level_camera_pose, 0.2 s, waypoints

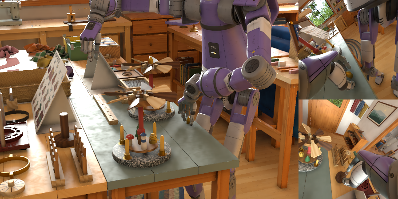R -227 373 1630, 0 100 0, -38 0 -93, 12, tips 15 28 124, 15 66 126, 6 44 74, -10 41 66. L 163 684 1721, 1 100 0, 31 0 -95, 39, tips 15 -20 124, 23 -74 125, 6 -74 125, -10 -40 66. Base. Camera 701, -1 32 95, 100 2 0
R443593658500600500462500407012t500500500i500500500m500500500r500500500 L541671680501600500531500405039t500500500i500500500m500500500r500500500 B500500500

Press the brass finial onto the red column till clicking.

Lt500499500i500501500m500501500
